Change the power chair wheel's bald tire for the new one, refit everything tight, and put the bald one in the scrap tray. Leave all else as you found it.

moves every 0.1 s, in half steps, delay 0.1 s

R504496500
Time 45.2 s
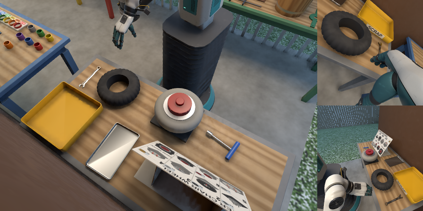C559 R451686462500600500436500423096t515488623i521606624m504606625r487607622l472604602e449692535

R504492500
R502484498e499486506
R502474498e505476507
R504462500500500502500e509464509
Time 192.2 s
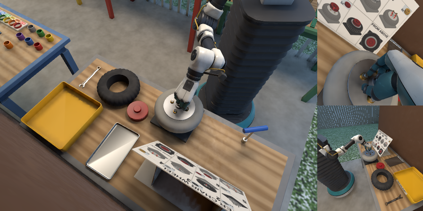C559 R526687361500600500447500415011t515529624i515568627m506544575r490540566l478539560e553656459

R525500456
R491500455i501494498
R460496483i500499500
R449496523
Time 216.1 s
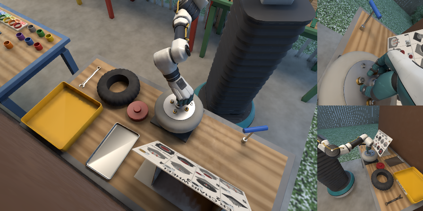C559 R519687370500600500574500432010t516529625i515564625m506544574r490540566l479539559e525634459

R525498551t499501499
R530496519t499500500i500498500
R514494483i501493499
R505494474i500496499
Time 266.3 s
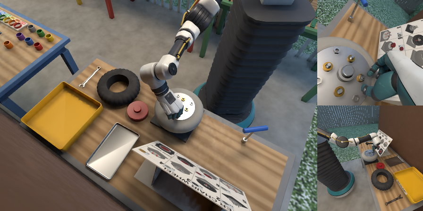C559 R508688353501600500574500432010t515529624i515564626m507544574r490541566l478539560e533631435

R544490535
R558496502
R532492467i501495499
R495496451i500499500
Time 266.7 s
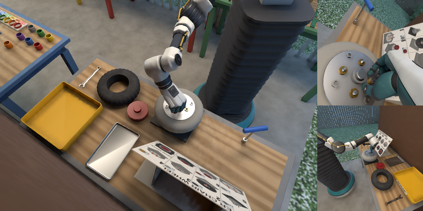C559 R516687356500600500574500432010t514528625i515564626m507544574r490541566l478539560e534635439

R468500464
R458496497t497504499
R470494531t498505499
R502494551t499501500
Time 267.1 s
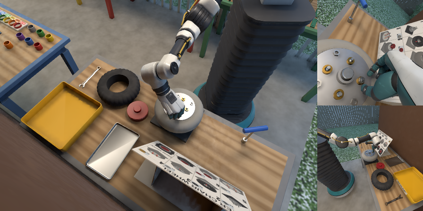C559 R510687353501600500574500432010t515529624i515564626m507544574r490541566l478539560e534630433

R537496544
R555498512i501496499
R539496474i501494498
R504496450i500499500
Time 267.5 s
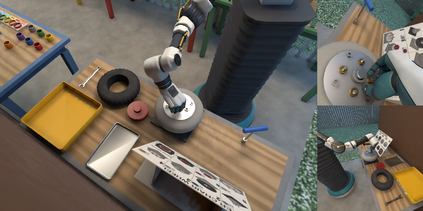C559 R516687357500600500574500432010t514529625i515565626m507544574r490541566l478539560e534635440

R475498455t502501500
R461496490t498504499i500501500
R465496524t497508498
R493496549t499502499
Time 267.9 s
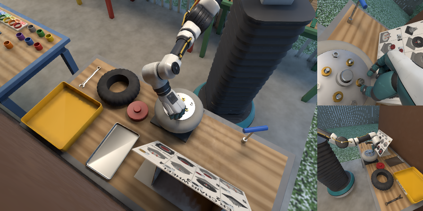C559 R510687352501600500574500432010t516528625i515564625m507544574r490541566l478539560e534630432

R529492549
R550492520
R548494483i501494499
R513494455i500498500
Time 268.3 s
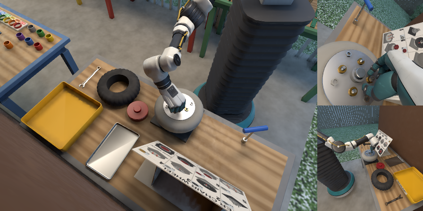C559 R516687358500600500574500432010t514529624i515565625m507544574r490541566l478539560e533635441

R477498453
R458498477t498502500
R456496511t495507499
R479498540
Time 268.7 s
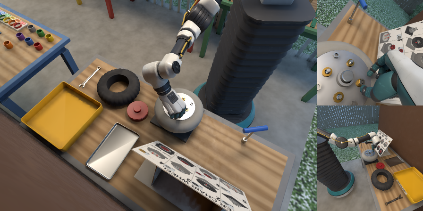C559 R510687352501600500574500432010t515529624i515564625m507544574r490541566l478539560e535629431

R514492552t500501500
R530492534
R524498501
R509498477i501494499
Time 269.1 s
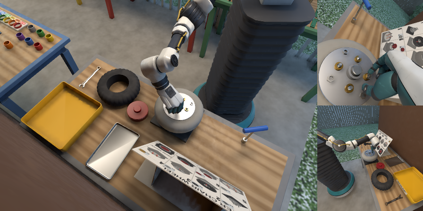C559 R512686358500600500574500432011t515530624i515568626m507544574r490541566l478539560e532633440

R504498480i500496499
Ri500499500
hold
Ri500501500
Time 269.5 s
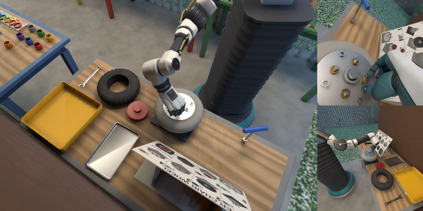C559 R512687354500600500574500432009t515530624i515564625m507544574r490541566l478539560e534633436

hold
hold
R504496504
hold
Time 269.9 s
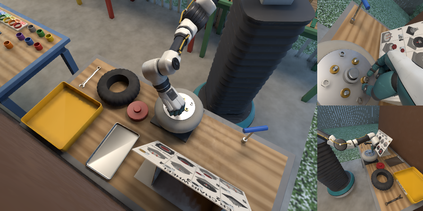C559 R513687355500600500574500432009t515530624i515564625m507544574r490541566l478539560e534633437

hold
R502494502
hold
R500494502
R484496500
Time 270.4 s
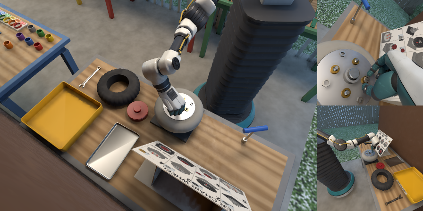C559 R512687355500600500574500432009t515530624i515564625m507544574r490541566l478539560e533633437

R473496503
R498496522
R530498542
R550500524
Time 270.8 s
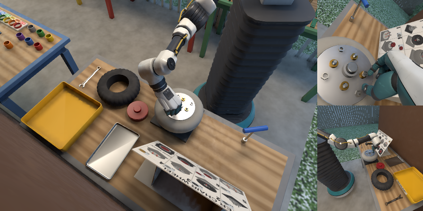C559 R512687358500600500574500432012t515530624i514570626m507544574r490541566l478539560e531633442

R548498487i501493499
R519498458i500498500
R481498452
R460496476i500501500
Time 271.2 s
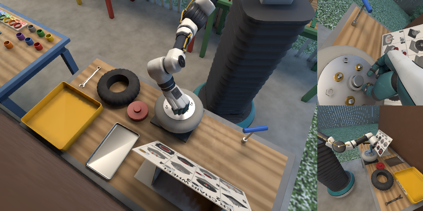C559 R514687353500600501573500432014t519525625i515564625m507544574r490541566l478539560e536633434

R459494510
R479496540
R514492552
R544490535
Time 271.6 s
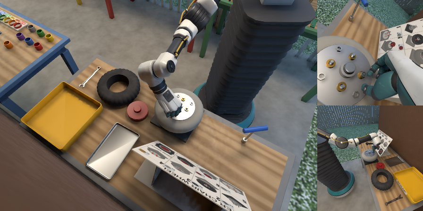C559 R509687355500600500573500432010t515529625i515567626m507544574r490541566l478539560e532632439

R558494502i501493499
R534494466
R496498449i500499500
R468500462
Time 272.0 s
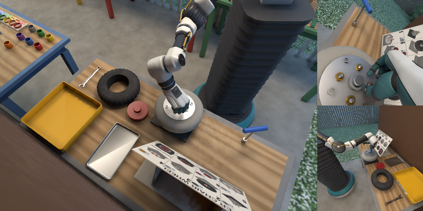C559 R516686353500600501573500432013t520525625i515564625m507544574r490541566l478539560e536634435

R456498497
R468498531t495508498
R502498553t499502499
R540496541
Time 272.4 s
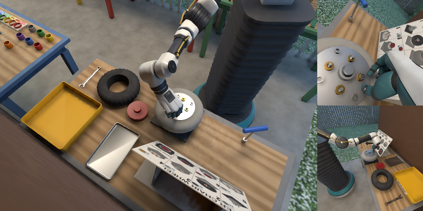C559 R509687355500600500574500432009t515530624i515565625m507544574r490541566l478539560e532632438

R555500510t501499500
R539498474
R499496452
R470496462t502501500
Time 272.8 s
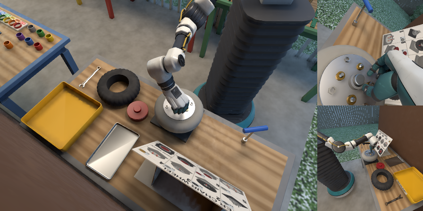C559 R517687355500600500574500432011t515528624i515564625m507544574r490541566l478539560e536634436

R456494497t496503500
R466494530t492507499
R500496554t497503500
R537494544t499500500
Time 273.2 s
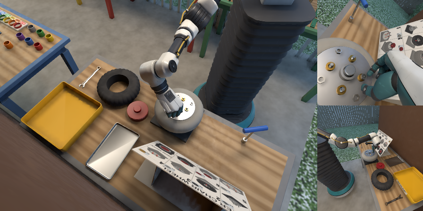C559 R510687356500600499573500432011t515530624i514569626m507544574r490541566l478539560e532632439

R553496514
R537494472
R500496448t501500500
R468498458
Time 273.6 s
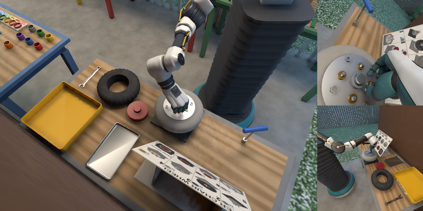C559 R516686354500600500574500432012t517526625i515564625m507544574r490541566l478539560e535634436

R456496495
R468496531t498507499
R500496550t500502500
R538494540t500501500
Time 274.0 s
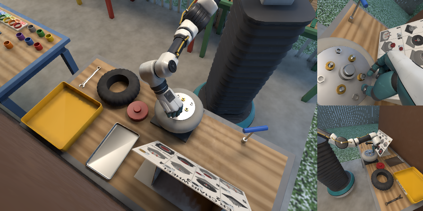C559 R510686356500600500573500432011t515530625i514569626m507544574r490541566l478539560e532632439

R555494508t500499500
R538490470i500496499
R502494450
R468500460
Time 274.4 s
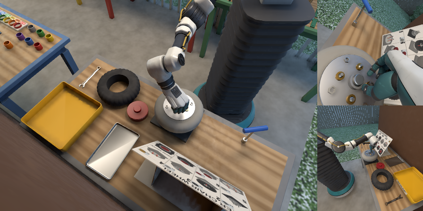C559 R517686354500600500574500432010t516528625i515564625m507544574r490541566l478539560e535634436

R454500493t495502499
R461500524t491506499
R493500547t497503499
R531494550t499501500
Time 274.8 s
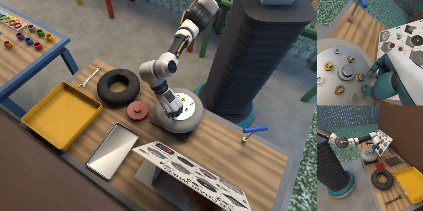C559 R509686355500600500573500432010t515529624i515566625m507544574r490541566l478539560e532631437

R554494522500498500500i500499500
R550494485i501493499
R515494455i500498500
R475498453t501500500
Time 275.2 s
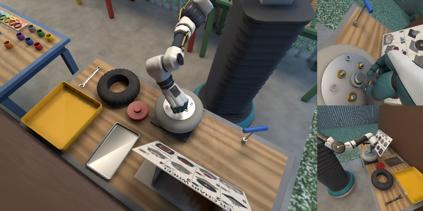C559 R517686354500600500574500433010t517528625i515564625m507544574r490541566l478539560e535634437

R458498483
R458498517t494506499
R487498545
R527494551t500501500
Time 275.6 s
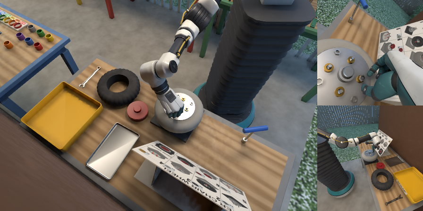C559 R509686355500600500574500433010t515529624i515565626m507544574r490541566l478539560e532631436

R551494528i500499500
R551496492i501494499
R521496458
R481498450
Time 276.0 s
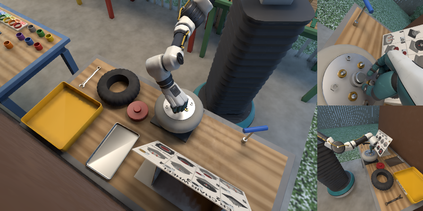C559 R517686356500600499574500433011t514528625i515564626m507544574r490541566l478539560e534635439

R472500477i500501500
R486498515
R499496530t497507498
R502494520t499504499
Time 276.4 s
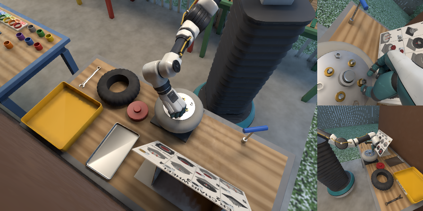C559 R513687354500600500574500433011t515528625i515565626m507544574r490541566l478539560e534633437

R503494508t500501500
hold
hold
R488498499t500499500
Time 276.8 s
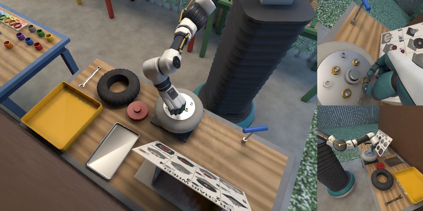C559 R513686355500600500574500433009t515530624i515565626m507544574r490541566l478539560e533633438

R468498496
R483496512
R520494534i500499500
R545492531
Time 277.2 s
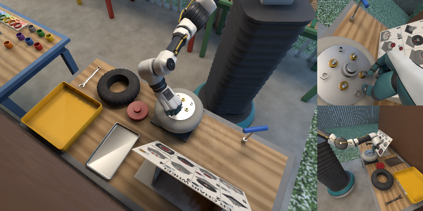C559 R509686356500600499574500433012t515529624i514568626m507544574r490541566l478539560e531633440

R554494502i501493499
R532494467
R492498449
R466498464
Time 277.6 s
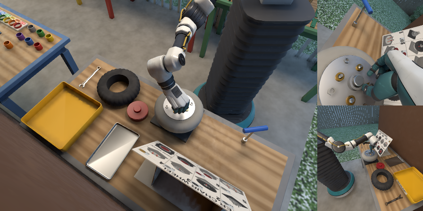C559 R516686354500600500574500433010t516528625i515564626m507544574r490541566l478539560e535633435

R456496497
R472498531t495506499
R506498553t499502500
R539496545
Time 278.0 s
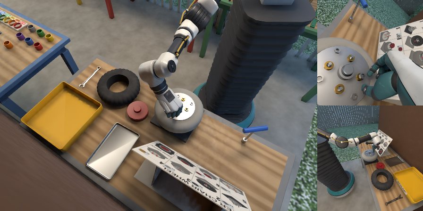C559 R510686356500600500574500433011t514530624i514568626m507544574r490541566l478539560e532632439

R551496510t501500500
R533494471
R500496450
R470498464
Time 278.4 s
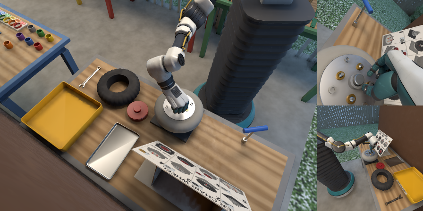C559 R516686354500600500574500433011t520527625i515564626m507544574r490541566l478539560e535634436

R458496497
R467498529t492506499
R502502551t498502500
R529500543
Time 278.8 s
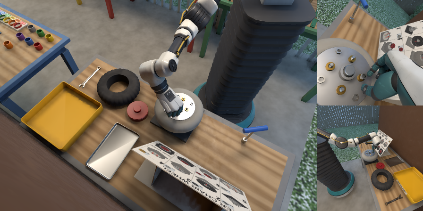C559 R510686355500600500574500433009t515530624i515565626m507544574r490541566l478539560e532632439

R523498511
R506494479
R505496476
hold
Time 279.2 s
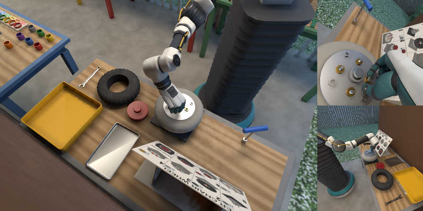C559 R513687356500600500574500433009t514530625i515564626m507544574r490541566l478539560e533633438

hold
hold
R502494504
R502494502500502500500
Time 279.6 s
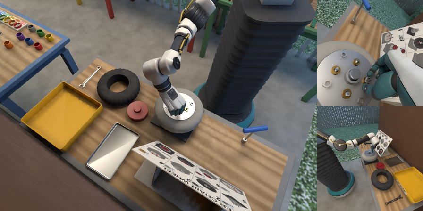C559 R513687355500600500574500433009t514530625i515564626m507544574r490541566l478539560e533633438

R502496500500526500500
R502498498500554502500
R502498500500566500500
R504496500498568500500
